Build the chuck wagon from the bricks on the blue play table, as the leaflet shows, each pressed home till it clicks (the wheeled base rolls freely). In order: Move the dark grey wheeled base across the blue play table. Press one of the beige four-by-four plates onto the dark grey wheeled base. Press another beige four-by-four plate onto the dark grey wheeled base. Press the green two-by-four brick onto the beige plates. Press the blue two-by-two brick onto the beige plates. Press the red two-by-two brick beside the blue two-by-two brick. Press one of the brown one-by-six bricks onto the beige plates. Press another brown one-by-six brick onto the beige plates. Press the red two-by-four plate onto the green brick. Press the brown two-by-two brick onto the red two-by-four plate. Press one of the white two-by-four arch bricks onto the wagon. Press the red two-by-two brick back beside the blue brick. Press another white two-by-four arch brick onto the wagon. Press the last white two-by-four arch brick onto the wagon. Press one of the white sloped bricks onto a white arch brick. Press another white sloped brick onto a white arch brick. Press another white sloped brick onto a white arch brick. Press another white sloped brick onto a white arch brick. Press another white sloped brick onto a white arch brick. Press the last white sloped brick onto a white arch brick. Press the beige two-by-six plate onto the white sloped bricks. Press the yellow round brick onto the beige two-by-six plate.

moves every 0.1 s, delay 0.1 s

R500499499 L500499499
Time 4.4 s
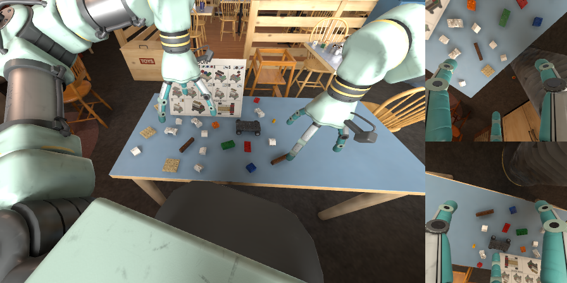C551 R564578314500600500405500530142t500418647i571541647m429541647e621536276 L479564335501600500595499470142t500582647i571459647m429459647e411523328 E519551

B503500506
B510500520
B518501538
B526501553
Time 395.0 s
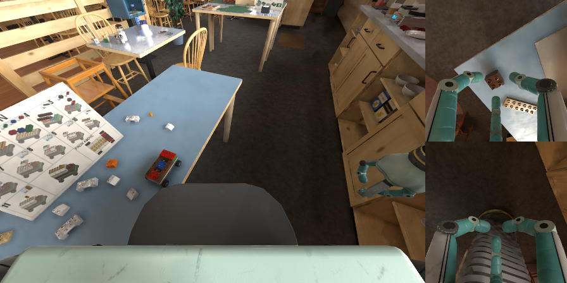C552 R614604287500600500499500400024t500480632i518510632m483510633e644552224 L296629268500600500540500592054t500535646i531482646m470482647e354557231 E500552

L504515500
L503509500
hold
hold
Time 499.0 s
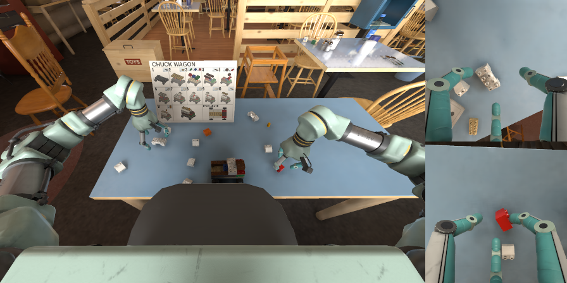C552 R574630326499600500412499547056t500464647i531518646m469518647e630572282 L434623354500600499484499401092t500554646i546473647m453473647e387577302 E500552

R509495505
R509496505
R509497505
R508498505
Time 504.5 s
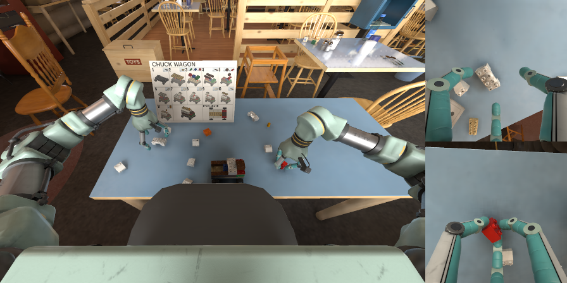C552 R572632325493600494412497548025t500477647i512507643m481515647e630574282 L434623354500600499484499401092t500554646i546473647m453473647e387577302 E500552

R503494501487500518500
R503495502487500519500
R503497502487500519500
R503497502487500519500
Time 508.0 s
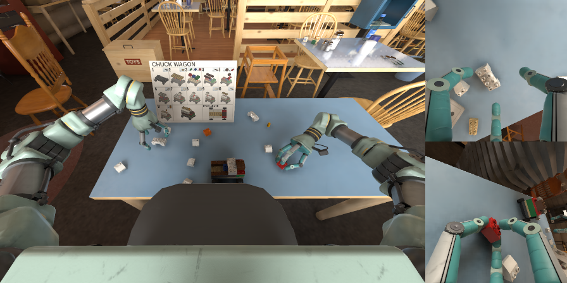C552 R575632327430549448430463561026t500476647i512507643m479513647e622582289 L434623354500600499484499401092t500554646i546473647m453473647e387577302 E500552

R499498498t500504498m503495498
Rt500499500m501500500
Rt500498500i501501500m499501500
Rt500498500i503502500m498501500
Rt500497500i504502501m496501500
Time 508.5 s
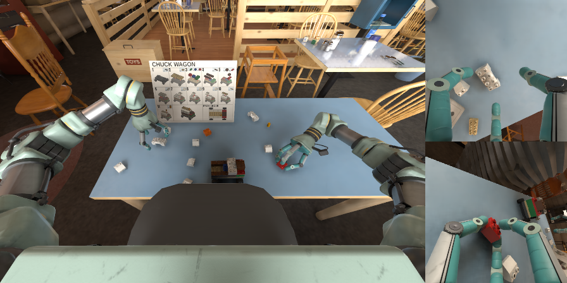C552 R575632327430549448430463561028t500474647i512507643m479515647e622582289 L434623354500600499484499401092t500554646i546473647m453473647e387577302 E500552

Rt500493500i510506502m493503500
Ri511506502m494502499
Ri510506502
Ri507504502m499500500
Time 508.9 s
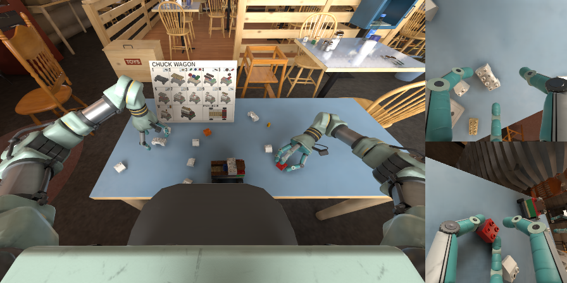C552 R575632326430549448430463561043t500468647i521512645m473517647e622582289 L434623354500600499484499401092t500554646i546473647m453473647e387577302 E500552

Ri504502501
hold
hold
R499493498502500498500e499494501
R499487498504500496500
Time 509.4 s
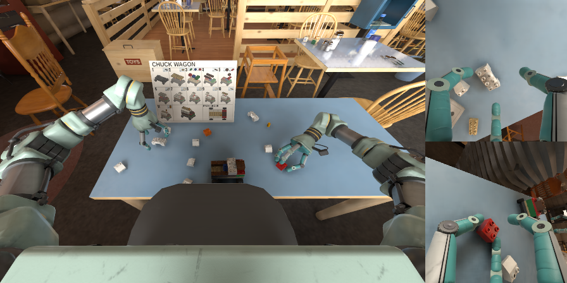C552 R575632326430549448430463561050t500467647i528516646m472517647e622582289 L434623354500600499484499401092t500554646i546473647m453473647e387577302 E500552

R499482498507499492500
R499482498509499489500
R499483498512499486500
R498485498514498483500
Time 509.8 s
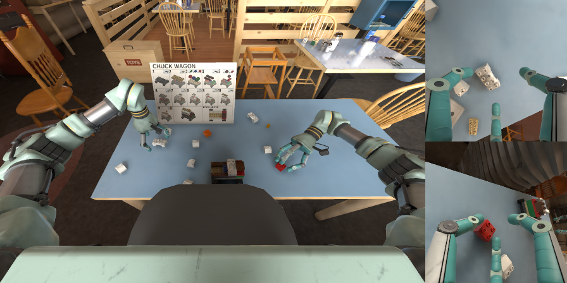C552 R575629325433556451427465559050t500467647i528516646m472517647e625580285 L435625353500600499483499401092t500554646i546473647m453473647e388577302 E500552

R499489498515498482500
R498492498515498481500
R498495499515496482500
R498496499515494483500
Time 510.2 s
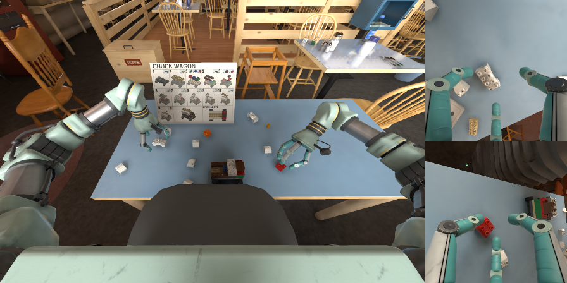C552 R576626324447574459420471552050t500467647i528516646m472517647e629576281 L435625353500600499483499401092t500554646i546473647m453473647e388577302 E500552

R498497499511495488500
hold
hold
hold
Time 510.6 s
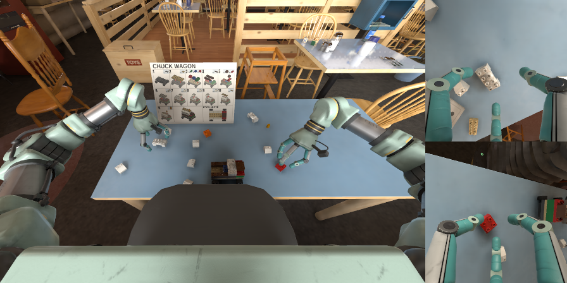C552 R575626325461586468413477545050t500467647i528516646m472517647e630573280 L435625353500600499483499401092t500554646i546473647m453473647e388577302 E500552

hold
hold
R499498498504495495500t500510499i493496500m507495500
R499498498508491491500t500513499i490494500m511493500
R498498498512487488500t500512500i490494500m511493500
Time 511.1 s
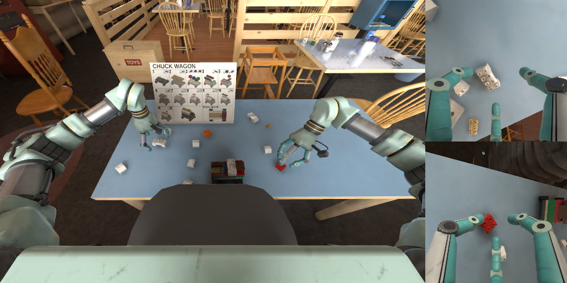C552 R575626325462587468413478543046t500469647i527515647m473516647e630573280 L435625353500600499483499401092t500554646i546473647m453473647e388577302 E500552

R497498498513485488500t500504499i495497498m505497498
R497497498513483489500t500512495i485492493m515491492
R498497499513482490500t500502499i497499499m503498499
R499498499513481491500t500508497i491495496m510494496
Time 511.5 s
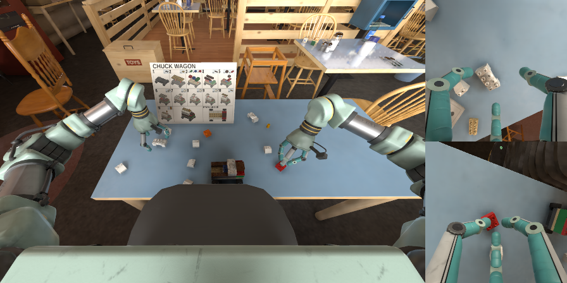C552 R575626324478594475405485527018t500482645i515509644m485508644e630571282 L435625353500600499483499401092t500554646i546473647m453473647e388577302 E500552

R499498498512481492500t500496503i505502504m495503504
R499499497512480493500t500501500i498499500m502499500
R499499497511479494500t500495502i506503503m494504503
R499500498511479495500i504502502
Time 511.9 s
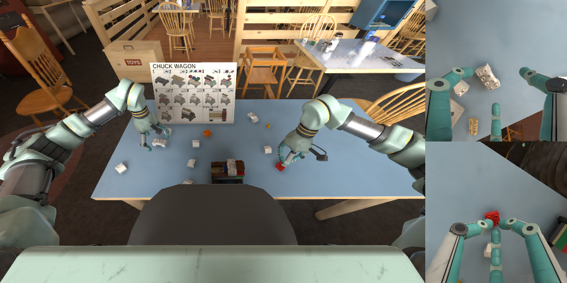C552 R575626324491599485400492505012t500485645i512507645m488506645e630569283 L435625353500600499483499401092t500554646i546473647m453473647e388577302 E500552

R499501498510478496500t500497502
R499501498509477497500t500499501
R499502498507477498500
R499502499505476499500
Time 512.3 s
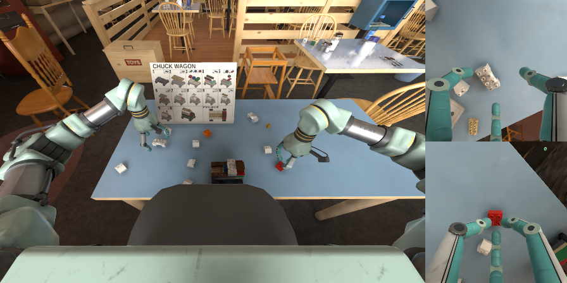C552 R575627324498600495402498481020t500482647i516509647m485509646e631568282 L435625353500600499483499401092t500554646i546473647m453473647e388577302 E500552

R499503499503476500500
R500504499501477500500
R500504499501479500500
R499503499500483500500
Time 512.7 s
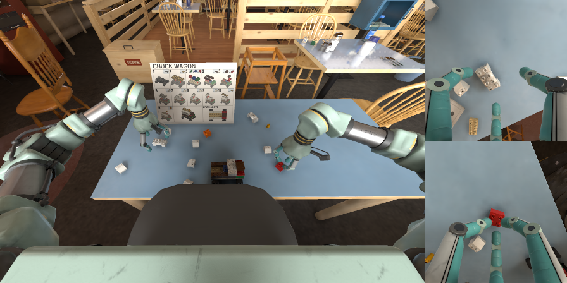C552 R575628324500600499410500456020t500482647i516509647m485509646e632567282 L435625353500600499483499401092t500554646i546473647m453473647e388577302 E500552

R499502499500487500500
R499501499500492500500
hold
hold
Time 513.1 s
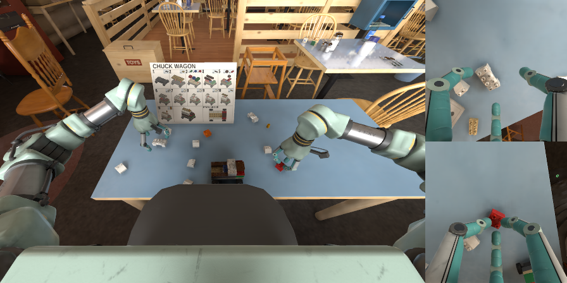C552 R575629324500600499418500442020t500482647i516509647m485509646e631567282 L435625353500600499483499401092t500554646i546473647m453473647e388577302 E500552

hold
hold
R500500499
R499501499500499500500
R498503499
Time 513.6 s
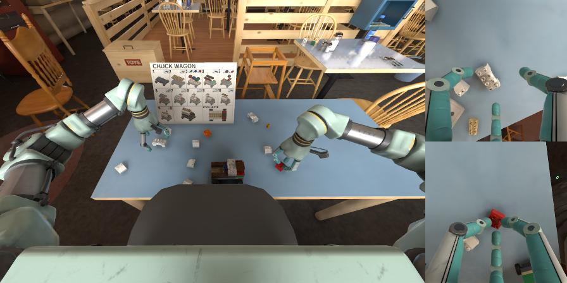C552 R575630324500600499419500441020t500482647i516509647m485509646e631567282 L435625353500600499483499401092t500554646i546473647m453473647e388577302 E500552

R498504499
R499504499
R500503499
R500502499
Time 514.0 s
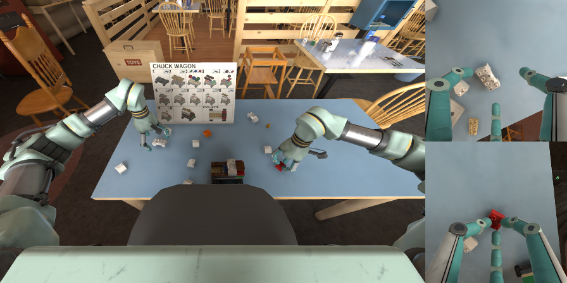C552 R575631324500600499419500441020t500482647i516509647m485509646e631567282 L435625353500600499483499401092t500554646i546473647m453473647e388577302 E500552

hold
R500500499
R500500499
hold
R500500499
R500500499
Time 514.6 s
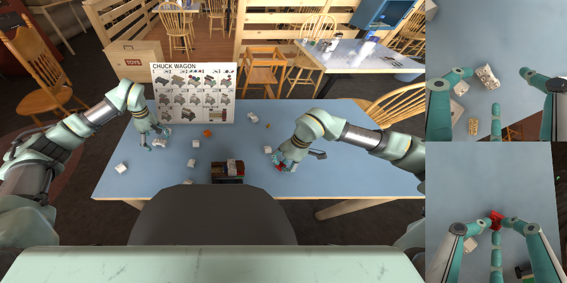C552 R575632324500600499419500441020t500482647i516509647m485509646e631568282 L435625353500600499483499401092t500554646i546473647m453473647e388577302 E500552

hold
R500501499m499500501
R500499499
hold
hold
Ri501501500
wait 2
R500498499t500504500i497499500
Rt500505500i496498500m501500500
Rt500505500
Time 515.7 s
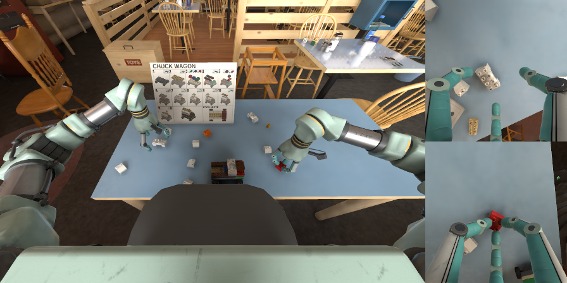C552 R575632324500600499419500441019t500484647i516509647m484509647e631568282 L435625353500600499483499401092t500554646i546473647m453473647e389577302 E500552

R499498499t500501499i499499499m502499499
Rt500503498i495497497m506496497
Rm507496497
Rm505497498
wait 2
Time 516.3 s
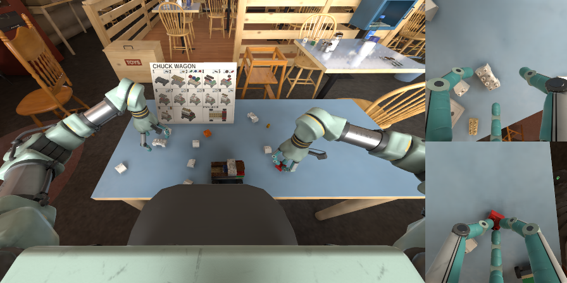C552 R575632324500600499419500441014t500486646i514508646m486508646e631568282 L435625353500600499483499401092t500554646i546473647m453473647e388577302 E500552

hold
R500498499
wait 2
R500497500
Rt500502499i497499499m503498499
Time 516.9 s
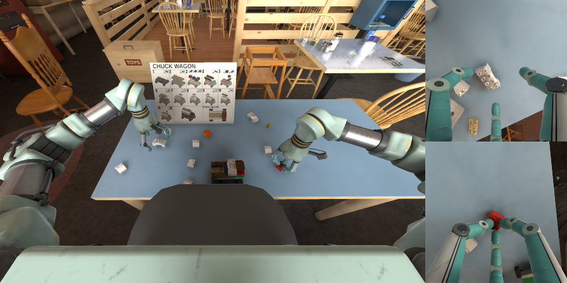C552 R575631324500600499419500441014t500486646i514508646m487508646e631568282 L435625353500600499483499401092t500554646i546473647m453473647e388577302 E500552

R500496500
R500495499
R500494499
R500494499
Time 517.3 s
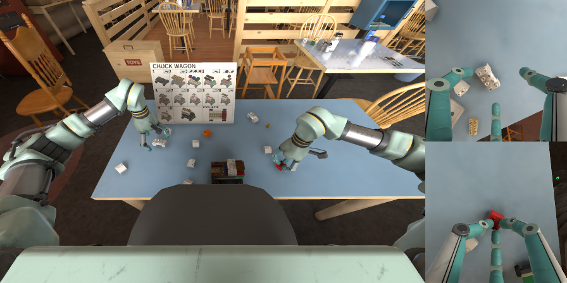C552 R575630324500600499419500441014t500486646i513508646m487508646e631567282 L435625353500600499483499401092t500554646i546473647m453473647e388577302 E500552

R500493499
R500493499
R500494499
hold
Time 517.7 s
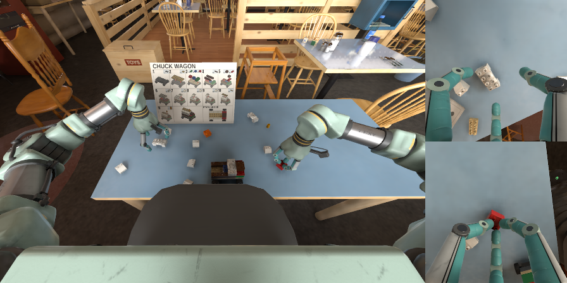C552 R575629324500600499419500441013t500486646i513508646m487507646e631567282 L435625353500600499483499401092t500554646i546473647m453473647e388577302 E500552

R500497499
hold
Rt500501500i498499499m502499499
Rt500500501i500500501m501500501
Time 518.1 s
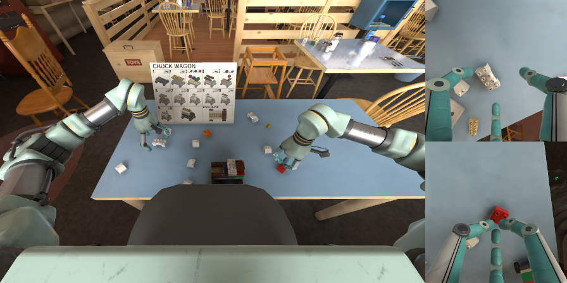C552 R575628324500600499419500441009t500488645i511507645m489506645e631566282 L435625353500600499483499401092t500554646i546473647m453473647e388577302 E500552

Rt500501502i499499502m501500502
Rt500498501i502501501m498501501
Rt500504499i496497498m504497498
Rt500505498i495497497m505497497
hold
R500499500t500498500i501501500m499501500
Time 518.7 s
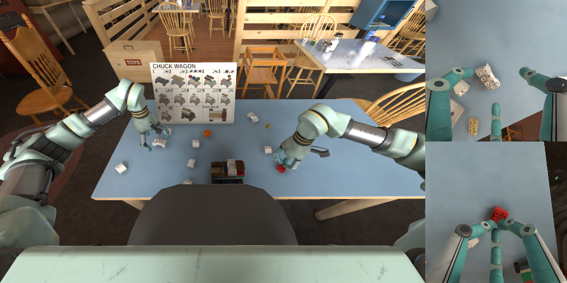C552 R575628324500600499419500441002t500491646i508505645m492504645e632566282 L435625353500600499483499401092t500554646i546473647m453473647e388577302 E500552

R502499501500499500500t500486501i511506502m489507502
R504499502500498500500t500481501i520511502m480512502
R506499504500496500500t500479501i519511502m480511502
R508500504500496500500
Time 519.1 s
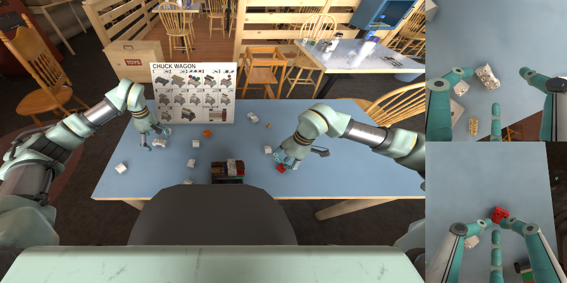C552 R576628324500600499420499440023t500479646i517510646m484510646e632566282 L435625353500600499483499401092t500554646i546473647m453473647e388577302 E500552

R508500505500496500500m494503500
R507500504500496500500
R506499504
R504499503501497499500
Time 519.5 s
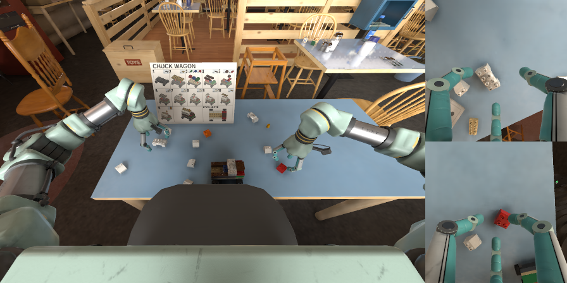C552 R578629326500600499423499437051t500466647i529517647m471517647e632566281 L435625353500600499483499401092t500554646i546473647m453473647e388577302 E500552

hold
R501499500
R500499499500500500500
hold
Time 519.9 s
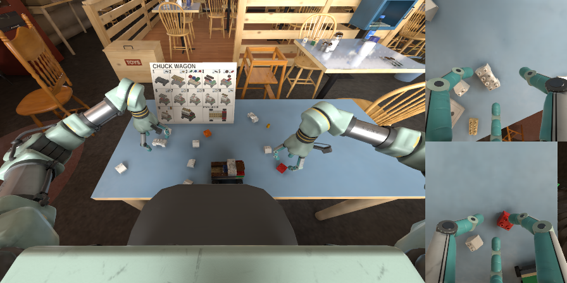C552 R579629327501600500424500435052t500466647i529517647m471517647e632565281 L435625353500600499483499401092t500554646i546473647m453473647e388577302 E500552

hold
R500502499
R500506499
R500510499
R499511499
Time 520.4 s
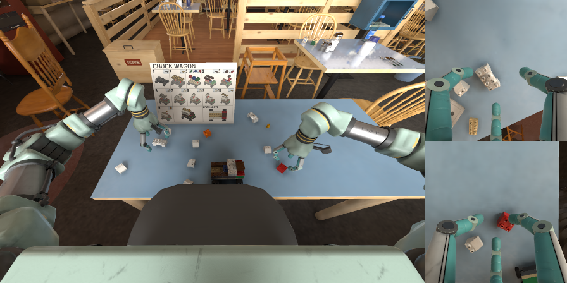C552 R579630327500600499424500435052t500466647i529517647m471517647e632566281 L435625353500600499483499401092t500554646i546473647m453473647e388577302 E500552

R499512499
R499511499
R500508499
R500504499
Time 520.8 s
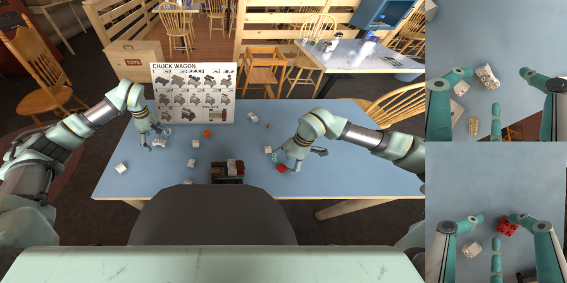C552 R579634327500600499424500435052t500466647i529517647m471517647e632568281 L435625353500600499483499401092t500554646i546473647m453473647e388577302 E500552

hold
hold
hold
R501500497
R502500495
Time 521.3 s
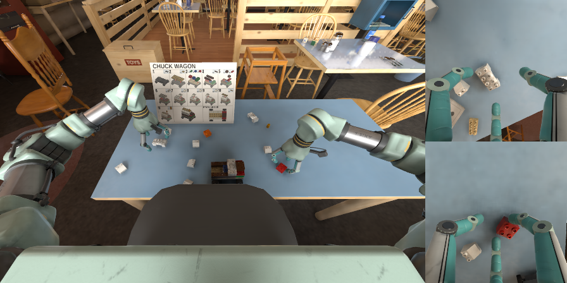C552 R579635327500600499424500435052t500466647i529517647m471517647e632568281 L435625353500600499483499401092t500554646i546473647m453473647e388577302 E500552

hold
hold
hold
hold
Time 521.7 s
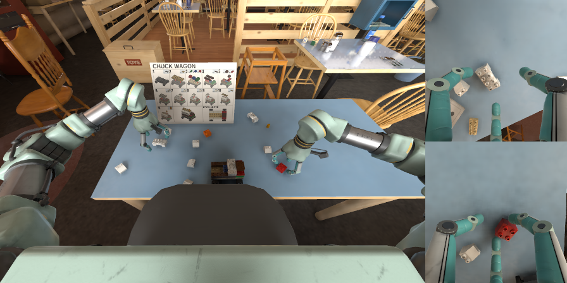C552 R580635326500600499424500435052t500466647i529517647m471517647e632568280 L435625353500600499483499401092t500554646i546473647m453473647e388577302 E500552

Rt500505500i496498500m504498500
Rt500513500i489494500m511494500
Rt500513500i489494500m511494500
Rt500503499i496498499m504498499
Rt500502498i494497497m505497497
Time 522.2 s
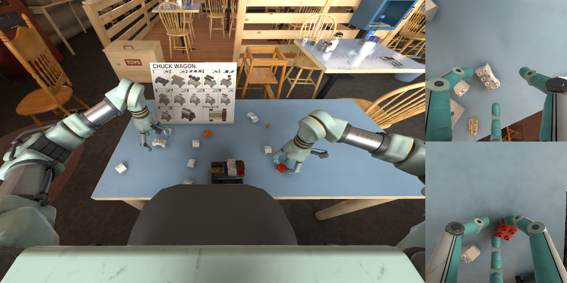C552 R580635326500600499424500435032t500478647i522512648m478512647e632568280 L435625353500600499483499401092t500554646i546473647m453473647e388577302 E500552

hold
hold
hold
hold
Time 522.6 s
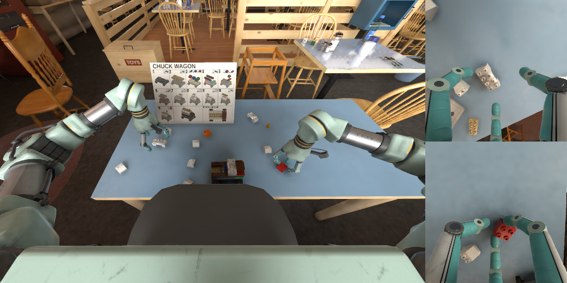C552 R580635326500600499424500435031t500479645i522511646m478510646e632568280 L435625353500600499483499401092t500554646i546473647m453473647e388577302 E500552

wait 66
R500492499
R500483499500500501500
R500469499500498501500
R500458498500495501500
R500449498500491500500
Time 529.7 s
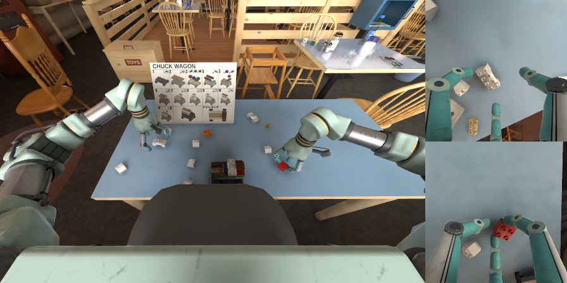C552 R580631326500600499424499435031t500479645i522511646m478510646e633566279 L435625353500600499483499401092t500554646i546473647m453473647e388577302 E500552

R498445497499487500500
R488447497499485500500
R473454497499484500500
R458468496499484500500
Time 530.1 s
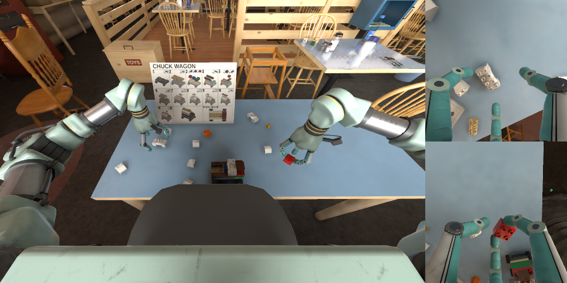C552 R579616325500600499432499426031t500479645i522511646m478510646e633559280 L435625353500600499483499401092t500554646i546473647m453473647e388577302 E500552

R447482495499484500500
R441492495499484501500
R438497496499484501500
R437498496499484501500
